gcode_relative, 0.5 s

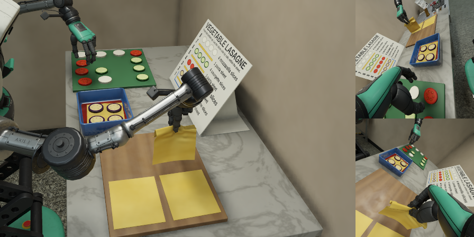R 603 -257 158, 0 0 -100, 6 100 0, 0, tips 16 38 125, 26 47 125, 6 49 127, -10 43 56, -22 42 51. L 399 302 123, 1 -1 -100, -57 82 -1, 61, tips 15 -8 124, 24 -85 125, 6 -85 125, -10 -40 66, -21 -40 59. Base. Camera 317 -1045 771, 28 77 -57, 95 -30 6

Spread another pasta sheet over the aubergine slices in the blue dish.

T1 G91 G1 X1.4 Y24.2 Z-27.6 A3.0 B-0.1 C0.0 S0.4
T2 G91 G1 X0.0 Y0.0 Z0.0 A0.0 B0.0 C0.0 S61.6
